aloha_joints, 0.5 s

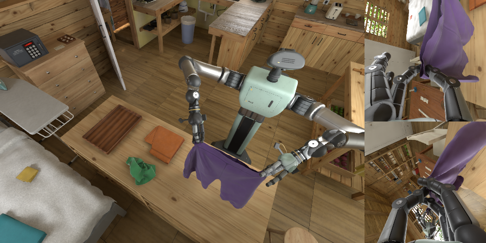R joints 127 62 -104 106 -47 12 -47, 654 -206 551, 63 53 -57, -67 0 -74, 0, tips 0 0 141, 23 -6 142, 0 14 151, -23 -8 141. L joints 112 54 -84 107 -55 3 136, 652 133 553, 63 -53 -57, -67 1 -74, 0, tips 0 8 145, 23 -78 145, 0 -9 148, -23 -78 145. Torso joints 846. Base. Camera 1091 -59 1312, -53 -29 -80, -51 86 2
[1.960, 0.950, -1.468, 1.870, -0.964, 0.053, 2.382, 0.00, 0.000, 0.008, 0.145, 0.023, -0.078, 0.145, 0.000, -0.009, 0.148, -0.023, -0.078, 0.145, 2.216, 1.078, -1.820, 1.849, -0.815, 0.212, -0.828, 0.00, 0.000, 0.000, 0.141, 0.023, -0.006, 0.142, 0.000, 0.014, 0.151, -0.023, -0.008, 0.141, 0.846, 0.000, 0.000, 0.000]

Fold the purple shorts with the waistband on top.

[1.960, 0.950, -1.468, 1.871, -0.964, 0.052, 2.382, 0.00, 0.000, -0.016, 0.132, 0.023, -0.078, 0.145, 0.000, 0.028, 0.125, -0.023, -0.078, 0.145, 2.216, 1.080, -1.820, 1.850, -0.815, 0.212, -0.828, 0.00, 0.000, 0.013, 0.133, 0.023, -0.006, 0.142, 0.000, -0.011, 0.140, -0.023, -0.009, 0.141, 0.846, 0.000, 0.000, 0.000]
